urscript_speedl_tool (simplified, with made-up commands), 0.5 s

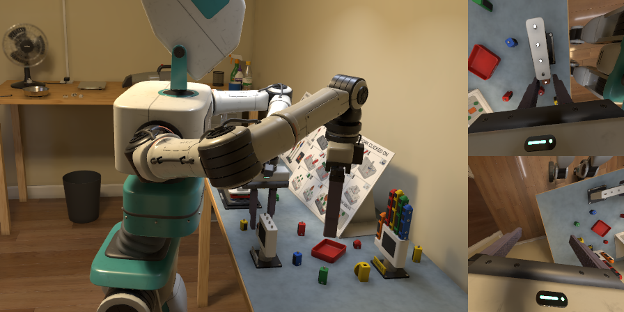R 223 436 929, 0 100 0, 23 0 97, 128. L 107 630 1270, 0 100 1, -98 0 -18, 36. Base. Camera 1553, 2 32 95, 100 -5 0

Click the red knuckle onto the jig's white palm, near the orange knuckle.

right: speedl(in_tool([0.000, 0.000, 0.000, 0.00, 0.00, 0.00]), a=5)
right: rq_move(0)
left: speedl(in_tool([-0.048, -0.019, -0.134, 0.00, 0.00, -0.20]), a=5)
left: rq_move(184)
set_base([0.000, 0.000, 0.000])
